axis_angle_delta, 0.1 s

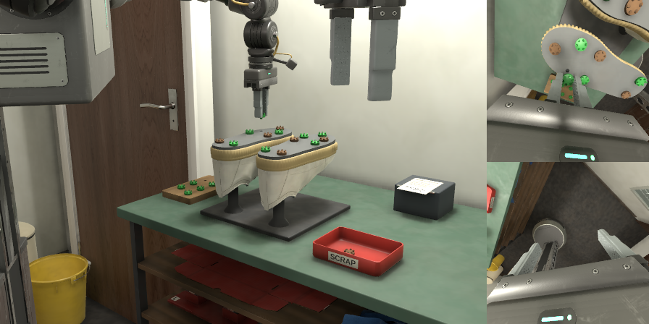R 437 -408 440, 0 0 -100, 0 -100 0, 110. L 484 487 250, 0 0 -100, -59 -81 0, 21. Camera 245 -949 508, 13 96 -26, 99 -13 -2

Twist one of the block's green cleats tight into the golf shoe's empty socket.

right position: 0.0 0.0 0.0
left position: 0.0 0.1 -2.0; gripper: 0.0
